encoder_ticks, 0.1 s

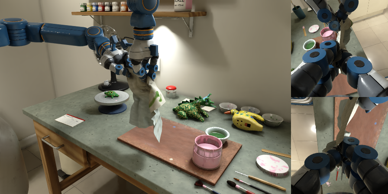R joints -16 33 -39 91 4 55 -19, 509 -304 292, 5 4 -100, 100 0 5, 0, tips 0 -4 115, 18 7 119, -18 9 120. L joints 11 81 62 72 -26 43 12, 529 -211 283, -12 -89 -45, -97 20 -14, 0, tips 0 4 116, 16 -9 120, -16 -8 120. Torso joints 252. Camera -23 -741 491, 72 59 -37, 63 -78 -1
1863,2418,1609,3079,2095,2670,1832,0,0,-4,115,18,7,119,-18,9,120,2177,2965,2758,2870,1753,2542,2186,0,0,4,116,16,-9,120,-16,-8,120,252

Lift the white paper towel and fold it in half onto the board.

1924,2401,1650,3053,2153,2719,1772,0,0,3,111,15,2,116,-16,2,117,2127,2886,2707,2886,1737,2535,2267,0,0,-3,111,15,-2,117,-15,-2,117,252
